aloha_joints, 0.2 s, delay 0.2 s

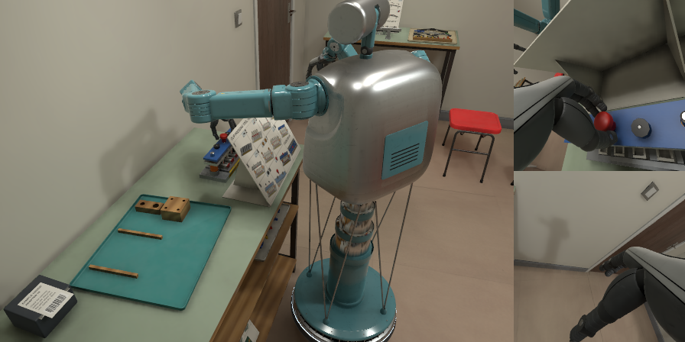R joints 48 18 -23 116 20 -113 30, 515 -181 242, 0 0 -100, 100 0 0, 96, tips 15 -12 123, 21 106 124, 4 106 125. L joints 86 54 -93 73 125 -81 -97, 468 315 135, -1 1 -100, 32 95 1, 36, tips 16 -21 124, 24 -72 125, 6 -72 125. Torso joints 345. Base. Camera -795 865 898, 72 -40 -57, -50 -86 -3
[1.504, 0.951, -1.626, 1.277, 2.183, -1.408, -1.687, 0.37, 0.016, -0.021, 0.124, 0.024, -0.072, 0.125, 0.006, -0.072, 0.125, 0.841, 0.308, -0.393, 2.018, 0.351, -1.964, 0.524, 1.00, 0.015, -0.012, 0.123, 0.021, 0.106, 0.124, 0.004, 0.106, 0.125, 0.345, 0.000, 0.000, 0.000]

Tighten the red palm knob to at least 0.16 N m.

[1.533, 1.222, -1.703, 1.686, 1.993, -0.836, -0.874, 0.38, 0.016, -0.021, 0.124, 0.024, -0.072, 0.125, 0.006, -0.072, 0.125, 0.842, 0.308, -0.394, 2.018, 0.350, -1.965, 0.525, 1.00, 0.015, -0.012, 0.123, 0.021, 0.106, 0.124, 0.004, 0.106, 0.125, 0.345, 0.000, 0.000, 0.000]
